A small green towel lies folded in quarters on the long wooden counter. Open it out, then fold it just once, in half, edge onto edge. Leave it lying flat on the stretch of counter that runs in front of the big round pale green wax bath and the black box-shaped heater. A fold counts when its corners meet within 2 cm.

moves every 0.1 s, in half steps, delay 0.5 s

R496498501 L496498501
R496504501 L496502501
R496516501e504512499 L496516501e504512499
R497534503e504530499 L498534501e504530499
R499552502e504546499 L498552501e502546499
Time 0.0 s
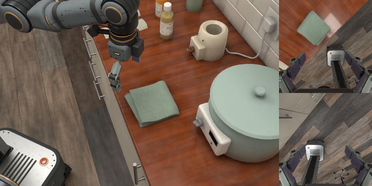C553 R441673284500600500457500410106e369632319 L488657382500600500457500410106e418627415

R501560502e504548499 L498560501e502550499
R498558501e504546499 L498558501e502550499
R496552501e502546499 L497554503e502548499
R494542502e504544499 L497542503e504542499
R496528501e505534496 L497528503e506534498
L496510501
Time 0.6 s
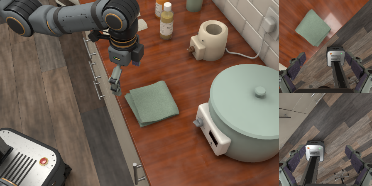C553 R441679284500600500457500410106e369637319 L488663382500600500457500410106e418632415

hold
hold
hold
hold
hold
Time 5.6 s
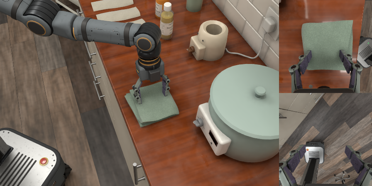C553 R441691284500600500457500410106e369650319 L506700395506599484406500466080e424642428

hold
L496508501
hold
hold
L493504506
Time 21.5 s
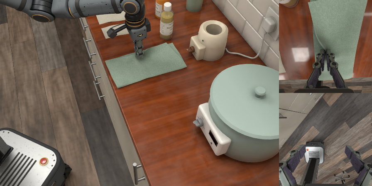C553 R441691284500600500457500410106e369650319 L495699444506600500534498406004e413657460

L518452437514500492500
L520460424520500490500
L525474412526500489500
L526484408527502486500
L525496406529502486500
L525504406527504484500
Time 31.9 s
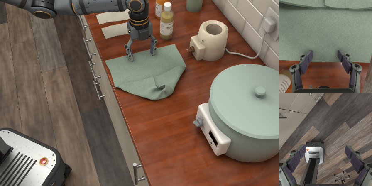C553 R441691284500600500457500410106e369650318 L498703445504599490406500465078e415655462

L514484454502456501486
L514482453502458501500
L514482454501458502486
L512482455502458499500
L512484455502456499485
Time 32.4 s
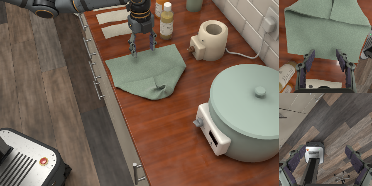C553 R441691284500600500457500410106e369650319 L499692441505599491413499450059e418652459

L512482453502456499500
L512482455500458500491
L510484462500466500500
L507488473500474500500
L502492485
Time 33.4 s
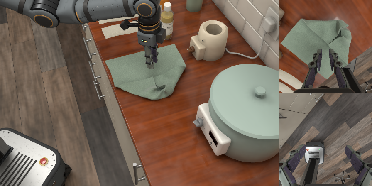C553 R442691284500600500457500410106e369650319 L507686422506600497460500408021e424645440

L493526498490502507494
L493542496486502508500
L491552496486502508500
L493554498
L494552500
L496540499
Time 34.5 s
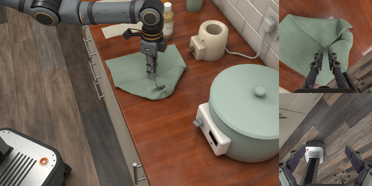C553 R442691284500600500457500410106e369650319 L506698420500599488462489408015e425643440

L489502482500500500500
L489502482500500500525
L489504482
L486506481502500499523
L488508480504500499500
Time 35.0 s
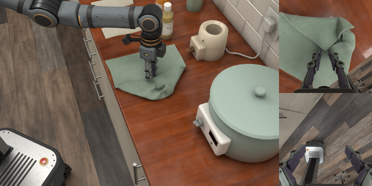C553 R441691284500600500457500410106e369650319 L505701418501599488461489408032e424644439

L488510480506500498522
L488510480
L489512482503500497500
L490508488
hold
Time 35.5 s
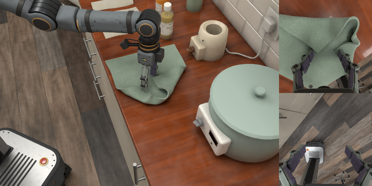C553 R441691284500600500457500410106e369650319 L504702414501599488461489408074e423647437

hold
hold
L498482499
L498460499498502501494
L498442501498508501500
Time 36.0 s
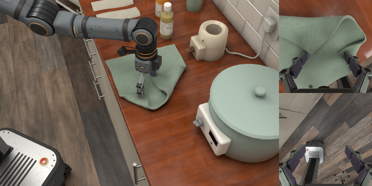C553 R441691284500600500457500410106e369650319 L502705410502600492461493408101e421649435

L499436504500516500490
L500452508502528501500
L503470512504538501489
L503486512504544501500
L503488512504546499490
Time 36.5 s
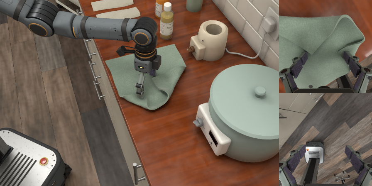C553 R441691284500600500457500410106e369650319 L502704410502600492461494408100e421649435

L503488512504546499500
L502488514506546498490
L504488513506546498500
L503488512506546498490
L503488512504546499500
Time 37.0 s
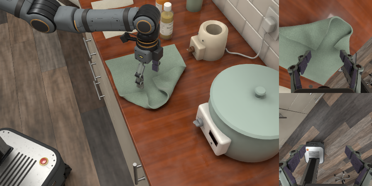C553 R441691284500600500457500410106e369650319 L503693411500600493442495419083e424645434

L503488512504546499490
L504488513504544499500
L503488512504544499491
L501488512506546498500
L503488512506546498491
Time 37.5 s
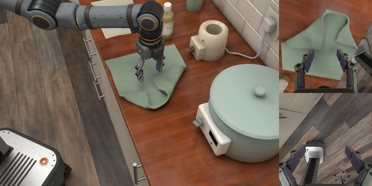C553 R441691284500600500457500410106e369650319 L504691414499600497418497442066e425641434

L501488512506546498500
L503488510504546499490
L501488512504546499500
L503488512504546499490
L503488512504544499500
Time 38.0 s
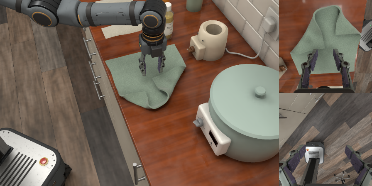C553 R441691284500600500457500410106e369650319 L506689416499600500402499478046e427638434

L503488512504544499495
L501490510504538499500
L498492509504528499500
L497494505502516499500
hold
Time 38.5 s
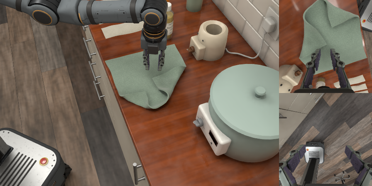C553 R441691284500600500457500410106e369650319 L508687419500600504401500511029e427637434

hold
hold
hold
hold
L494498500
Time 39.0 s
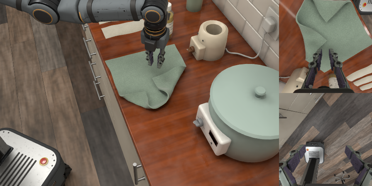C553 R441691284500600500457500410106e369650319 L509686421502600506408500540021e428636434

L492498500
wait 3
L498498499498492499503
L499502496496484499507
L501506496489472499500
L500510494487466499509
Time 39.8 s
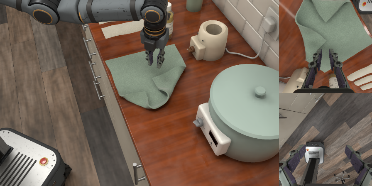C553 R441691284500600500457500410106e369650319 L509686421502600506409500541021e427637434

L500512494485460498500
L500514492483458499506
L500514494483458499500
L502514493483458499505
L502514493484458500500
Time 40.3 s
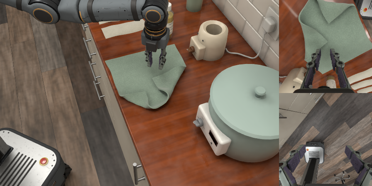C553 R441691284500600500457500410106e369650319 L509687420502600504406501533028e428636434

L502514491484458500505
L502514491485458500500
L502514493485460498500
L501522496489470497500
L497532497491480498500
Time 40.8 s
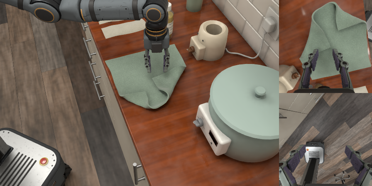C553 R441691284500600500457500410106e369650319 L511690419504600491400504497043e428637437

L495534497
L496528499
L496514499
L496504499
hold
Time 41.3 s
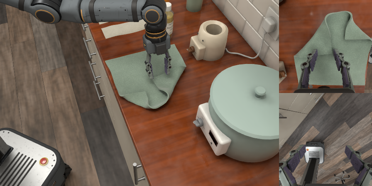C553 R441691284500600500457500410106e369650319 L512695417508598482405502468047e426640440

hold
hold
L496496499500500500492
L498496501
L499496502500500500490
L501494504
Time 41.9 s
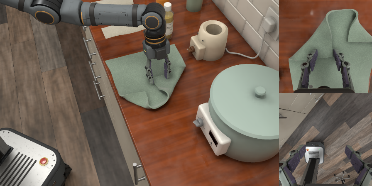C553 R441691284500600500457500410106e369650319 L512700417509598481406502466047e426641439

L501492502500500500490
L501490504500500500490
L501490504500500500490
L501488504499500498490
L502490501500500500490
L503492503500500500491
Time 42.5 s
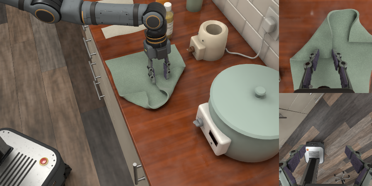C553 R441691284500600500457500410106e369650319 L513700417509598481406502466036e427640439

L503494503500500500493
L501498502e512450490
Le511448488
hold
L492494502e498496499
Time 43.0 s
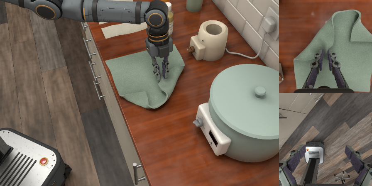C553 R441691284500600500457500410106e369650319 L515699418508598481406501466011e428636439

L490496503502500499490
L490496503
hold
hold
hold
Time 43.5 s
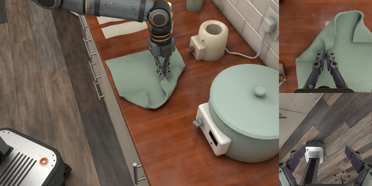C553 R442691284500600500457500410106e369650319 L516699418508598481406501466006e432624436

hold
L499486498500500494500
L504474493501502487500
L516462483502506479500
L526458474503510472500
L544460465503514466500
L553470460502516462500
L557486459501516460500
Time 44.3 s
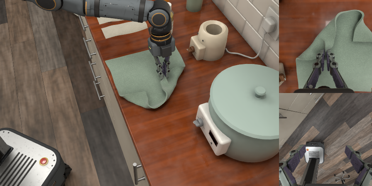C553 R441691284500600500457500410106e369650319 L517698418509598481406502466005e431627437

L554500462501516460500
L547510468503514460500
L539512475503512460500
L528512480503508466500
L517508487501506473500
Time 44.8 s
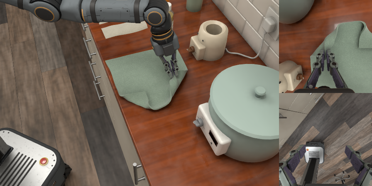C553 R441691284500600500457500410106e369650319 L525691412528594482406522474004e428636436

hold
hold
hold
hold
hold
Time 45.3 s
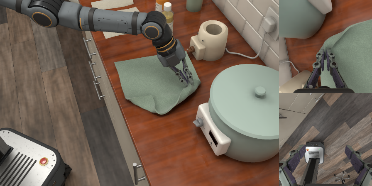C553 R442691284500600500457500410106e369650319 L535692406549585480413546483004e426639433

L494496500499500498521
L496494499499500498540
L494492500500500500540
L496488501500500500540
L494476500500500500533
L490462501501496502519
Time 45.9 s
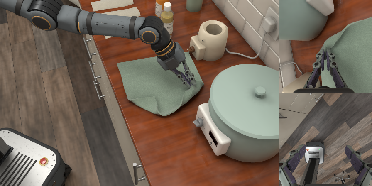C553 R441691284500600500457500410106e369650319 L537694404556580479417554485004e425642434

L480460502498488507500
L468466503497478513494
L459480501495468518500
L452490501494464523496
L451498501493462525500
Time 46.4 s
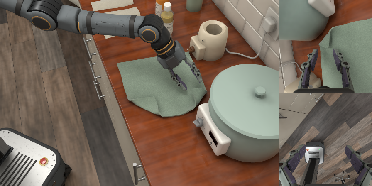C553 R441691284500600500457500410106e369650319 L537692404556580478417554485046e425642434

L449498502493460525496
L449498502494460524500
L449498502494460524495
L451498501494460524500
L448498500493460527496
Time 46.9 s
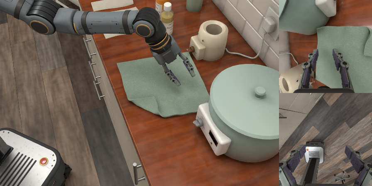C553 R441691284500600500457500410106e369650319 L530686405550586486416543466043e423646433

L448498500493460527500
L448496500493460525496
L448496500493460525500
L448498500493460525495
L449498502493460527500
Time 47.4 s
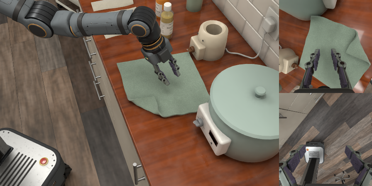C553 R441691284500600500457500410106e369650319 L520686405536593495425526440033e422648432

L451498501494462524500
L459496501496468522500
L467498501496476516500
L479498500497486511500
hold
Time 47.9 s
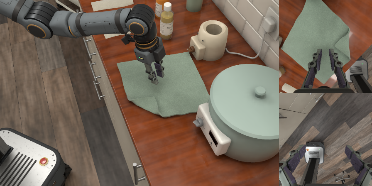C553 R441691284500600500457500410106e369650319 L509686405519598498444509418022e422648430

hold
L496498501500500500500
hold
hold
L502504493496504499497
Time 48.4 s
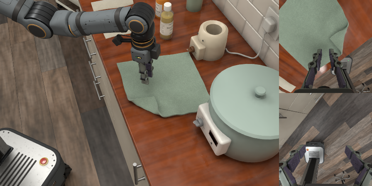C553 R441691284500600500457500410106e369650319 L502686405507600497461500408022e422647431

L510512485492508500493
L520524474486514502500
L524534468482518503500
L518540474484516502500
L508542485
